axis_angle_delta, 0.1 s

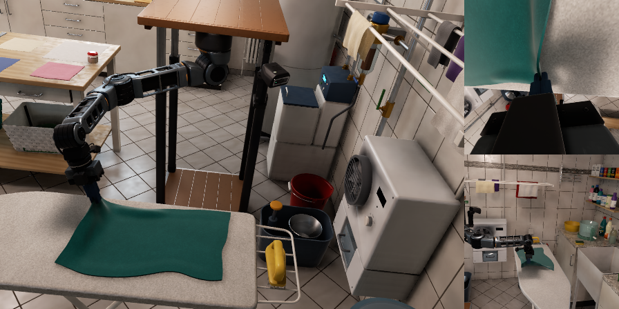R 927 -299 949, 9 28 -96, 3 -96 -28, 3. Camera 1822 78 1769, -83 3 -55, -4 99 11

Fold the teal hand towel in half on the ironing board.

position: -0.1 2.8 4.0; rotation: -0.95 0.31 -0.07 7.8; gripper: 0.1
